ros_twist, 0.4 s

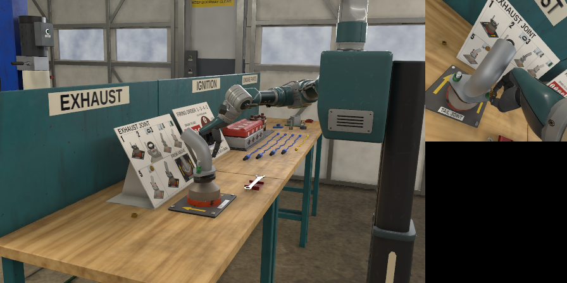R 496 -149 170, -5 -1 -100, 100 -3 -5, 4, tips 15 35 124, 15 62 125, 7 45 63, -10 42 56, -22 41 51. Base. Camera -4 1110 491, 36 -91 -20, -93 -37 2

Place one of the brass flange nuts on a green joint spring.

twist: {linear: {x: -0.001, y: 0.000, z: -0.001}, angular: {x: -0.08, y: -0.03, z: -1.67}}
gripper: {position: 0.000}
thumb: {thumb_x: 0.000, thumb_y: 0.000, thumb_z: 0.000}
index: {index_x: 0.000, index_y: 0.000, index_z: 0.000}
middle: {middle_x: 0.000, middle_y: 0.000, middle_z: 0.000}
ring: {ring_x: 0.000, ring_y: 0.000, ring_z: 0.000}
little: {little_x: 0.000, little_y: 0.000, little_z: 0.000}
cmd_vel: {linear: {x: 0.000, y: 0.000}, angular: {z: 0.000}}
